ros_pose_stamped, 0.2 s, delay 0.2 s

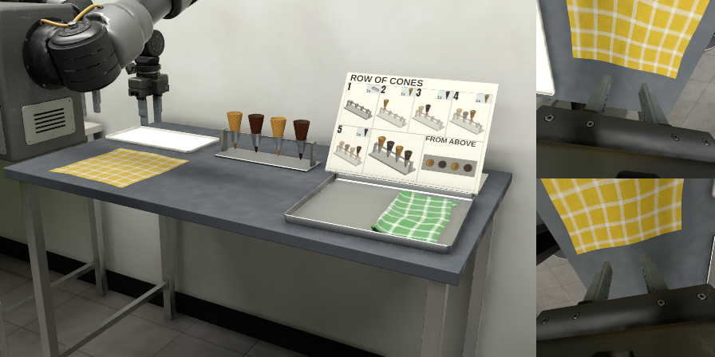R 529 -4 1005, 0 0 -100, 100 -4 0, 43. L 540 237 1004, 0 0 -100, -100 4 0, 42. Base. Camera -686 -1055 1369, 83 46 -32, 49 -87 0
right_pose: {position: {x: 0.5294, y: -0.0042, z: 1.0046}, orientation: {x: 0.721, y: 0.693, z: 0.001, w: 0.001}}
right_gripper: {position: 0.0428}
left_pose: {position: {x: 0.5399, y: 0.2370, z: 1.0036}, orientation: {x: 0.692, y: -0.722, z: 0.001, w: 0.002}}
left_gripper: {position: 0.0423}
base: {forward: 0.0000, left: 0.0000, turn_left: 0.000}

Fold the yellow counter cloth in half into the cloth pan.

right_pose: {position: {x: 0.5283, y: -0.0028, z: 0.9033}, orientation: {x: 0.714, y: 0.700, z: 0.000, w: 0.001}}
left_pose: {position: {x: 0.5324, y: 0.2392, z: 0.9030}, orientation: {x: 0.700, y: -0.714, z: 0.000, w: 0.001}}
base: {forward: -0.0001, left: 0.0000, turn_left: 0.000}
